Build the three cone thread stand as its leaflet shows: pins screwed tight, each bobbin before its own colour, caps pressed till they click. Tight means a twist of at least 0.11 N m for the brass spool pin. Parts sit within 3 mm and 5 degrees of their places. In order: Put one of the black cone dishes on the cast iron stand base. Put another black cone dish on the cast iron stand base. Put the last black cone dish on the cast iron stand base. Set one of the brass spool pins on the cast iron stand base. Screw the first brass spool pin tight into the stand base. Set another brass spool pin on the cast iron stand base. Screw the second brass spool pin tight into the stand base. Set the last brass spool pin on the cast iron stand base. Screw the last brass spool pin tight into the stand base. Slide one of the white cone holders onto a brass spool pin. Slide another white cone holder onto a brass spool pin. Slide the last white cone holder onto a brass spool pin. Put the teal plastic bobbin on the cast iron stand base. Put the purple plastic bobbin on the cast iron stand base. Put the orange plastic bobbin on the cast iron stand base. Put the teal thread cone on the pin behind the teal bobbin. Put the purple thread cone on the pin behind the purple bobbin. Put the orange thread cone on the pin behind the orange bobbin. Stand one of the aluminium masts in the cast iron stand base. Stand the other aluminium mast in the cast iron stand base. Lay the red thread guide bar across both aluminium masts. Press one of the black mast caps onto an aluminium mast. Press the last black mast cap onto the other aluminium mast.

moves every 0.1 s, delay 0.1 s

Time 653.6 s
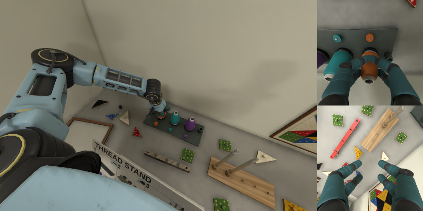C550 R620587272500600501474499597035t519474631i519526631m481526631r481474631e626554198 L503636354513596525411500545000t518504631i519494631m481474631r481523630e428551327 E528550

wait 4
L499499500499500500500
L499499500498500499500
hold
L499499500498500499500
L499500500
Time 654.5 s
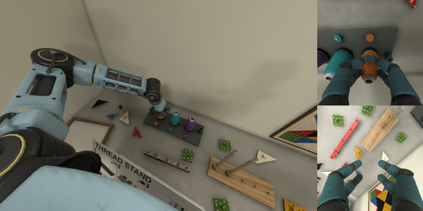C550 R620587272500600501474499597035t519474631i519526631m481526631r481474631e626554198 L503635355513596523411502545000t518504631i519494631m481474631r481523630e427551327 E528550

hold
L500502500
hold
L500503499
L499502499
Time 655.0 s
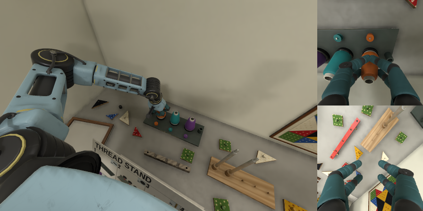C550 R620587272500600501474499597035t519474631i519526631m481526631r481474631e626554198 L503636355514597522411502545000t518504631i519494631m481474631r481523630e428551327 E528550

L499502499
L499502499
hold
L499501499
hold
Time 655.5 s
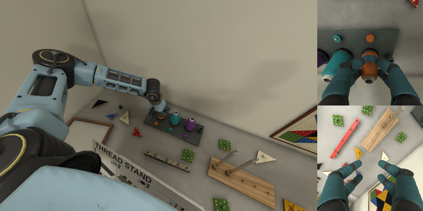C550 R620587272500600501474499597035t519474631i519526631m481526631r481474631e626554198 L503637355514596523411502545000t518504631i519494631m481474631r481523630e428551327 E528550

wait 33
Lt501484491
L499501500t501493495i500514491m500519494r500483495
Lt500512499i500493498m500506498r500496499
Lt500520501i500477500m500497500r500506501
Lt500520501i500476501m500496500r500507501
Lt500516501m500496501r500507501
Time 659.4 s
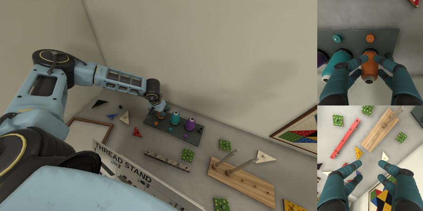C550 R620587272500600501474499597035t519474631i519526631m481526631r481474631e626554198 L503637355514596523411502545027t519522631i519479631m481472631r481527631e428551327 E528550

Lr500504500
Lm500499500r500501500
Lt500506500i500494500m500495500r500504500
L499498499
hold
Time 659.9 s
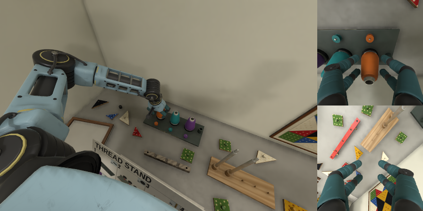C550 R620587272500600501474499597035t519474631i519526631m481526631r481474631e626554198 L503637355514596522411502545050t519533631i519467631m481467631r481533631e428551327 E528550

L499498499
hold
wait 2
L499491499
L499482498
L499469496
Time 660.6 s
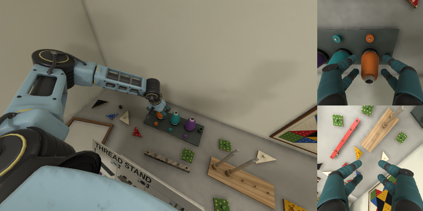C550 R620587272500600501474499597035t519474631i519526631m481526631r481474631e626554198 L503636355514596522411502545053t519535631i519466631m481465631r481534631e427551326 E528550

L500459494m500501500
L504452491499501500500
L508450486498503501500i500501500r500499500e501481499
L517453478496505503500t500495499i500508499m500508499r500492499
L524458471494508505500t500495500i500504500m500504500r500496500
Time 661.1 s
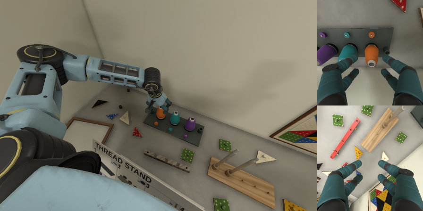C550 R620587272500600501474499597035t519474631i519526631m481526631r481474631e626554198 L504620352514597522411503546052t519534631i519466631m481466631r481534631e425545325 E528550

L530461464493509506500t500494499i500508499m500508499r500492499
L534463461493510506500t500497500i500502500m500502500r500498500
L535464459493510506500t500496500i500507499m500508499r500492499
L536464459493510506500i500501501m500501501r500499501
L535464458492510506500t500496500i500507499m500507499r500493499e545480504
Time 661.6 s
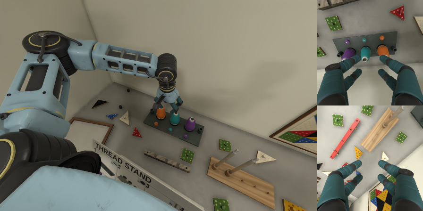C550 R620587272500600501474499597035t519474631i519526631m481526631r481474631e626554198 L516605339509599512417500556037t519527631i519474630m481475631r481525630e437538329 E528550

L535464458492510506500i500501501m500500501r500500501
L536467457492510506500t500496500i500507499m500507499r500493499
L538471457493509505500t500501501i500499501m500499501r500501501
L541478456495507503500t500500501
L544484457
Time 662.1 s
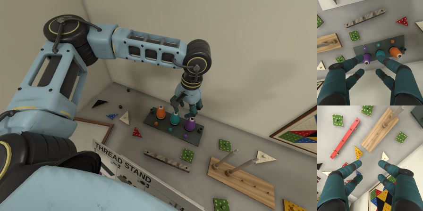C550 R620587272500600501474499597035t519474631i519526631m481526631r481474631e626554198 L531592323502600502425500566029t519524631i519478631m481479631r481521631e456531329 E528550

L546489458m500499500
L548493459
L549495458
L550496458t500499500i500501500r500499500
L548497460
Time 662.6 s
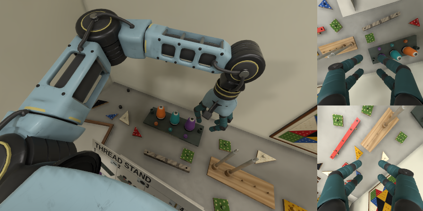C550 R620587272500600501474499597035t519474631i519526631m481526631r481474631e626554198 L549589307500600500427500568031t519524632i519477631m481477631r481523631e477529324 E528550

L545498463
L539502468
L532506474
L523511482
L515513489
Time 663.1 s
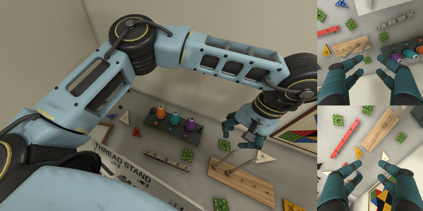C550 R619587272500600501474499597035t519474631i519526631m481526631r481474631e626554199 L566589294500600500427500568029t519523631i519477631m481477631r481522631e493530315 E528550

L508511494
hold
hold
hold
hold
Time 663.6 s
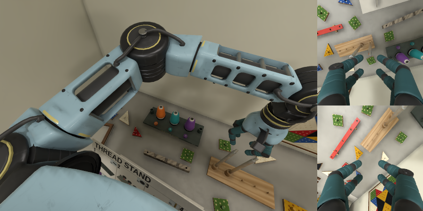C550 R619587272500600501474499597035t519474631i519526631m481526631r481474631e626554198 L569592292501600500427501568029t519523631i519477631m481477631r481522631e495532314 E528550

L499502500
L499505500
L499510500
L499514499m500501500
L499518499
L499520500
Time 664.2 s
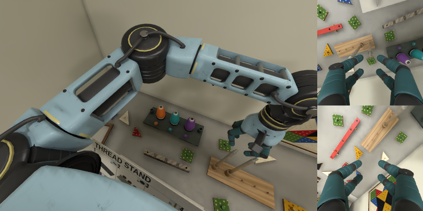C550 R619587272500600501474499597035t519474631i519526631m481526631r481474631e626554198 L570596292501600500427501568029t519523631i519477631m481477631r481522631e496534314 E528550

L499521500
L499521500
L499519500
L498515500
L498511500
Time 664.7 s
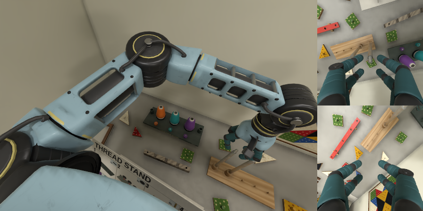C550 R619587272500600501474499597035t519474631i519526631m481526631r481474631e626554198 L570604293501600500427501568029t519523631i519477631m481478631r481522631e497537315 E528550

L498508500
hold
hold
hold
hold
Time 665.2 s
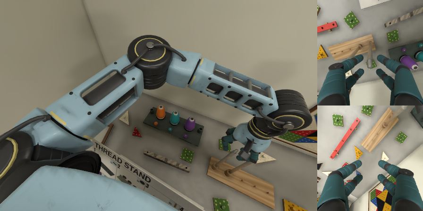C550 R619587272500600501474499597035t519474631i519526631m481526631r481474631e626554198 L570606293501600500427501568029t519523631i519477631m481478631r481522631e497538315 E528550

Lt500499500i500501500m500501500r500499500
Lt500494498i500508498m500508498r500491498
L498500499t500497500i500503500m500503500r500497500
Lt500493498i500510497m500510497r500490497
Lt500500501i500500501m500500501r500499500
L499499499i500498501m500498501r500502501
Lt500497501i500502502m500502502r500498502
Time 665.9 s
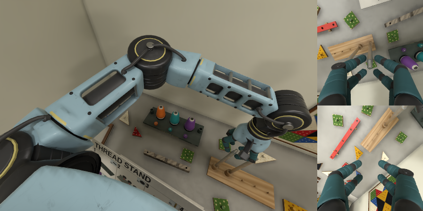C550 R619587272500600501474499597035t519474631i519526631m481526631r481474631e626554198 L570607293501600500427501568017t519517631i519484630m481484630r481515630e497538315 E528550

Lt500495500r500497501
Lt500494500i500505500m500505500r500495500
Lt500495500i500506500m500506500r500494500
Lt500495500i500506500m500506500r500495500
Lt500500499i500501500m500506500r500495500
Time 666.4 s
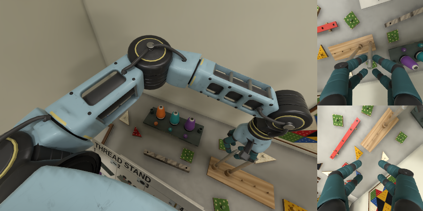C550 R619587272500600501474499597035t519474631i519526631m481526631r481474631e626554198 L570606293501600500427501568009t519512632i519487632m481489631r481511631e497538315 E528550

Lm500506500r500494500
Lt500493497i500511495m500507496r500493496
Lt500483493i500525488m500520488r500480489
Lt500475487i500535478m500530478r500470478
Lt500475486i500538474m500532476r500468476
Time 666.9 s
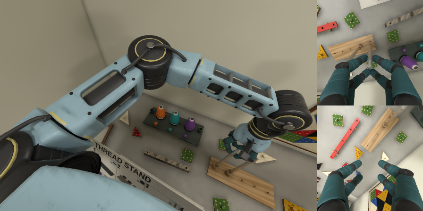C550 R619587272500600501474499597035t519474631i519526631m481526631r481474631e626554198 L570606293501600500427501568006t519510630i519489632m481495630r481505630e497538315 E528550

Lr500469477
Lm500531477
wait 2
L498498500
L498496500
L498493500
L498491500
L498489499
L498487499
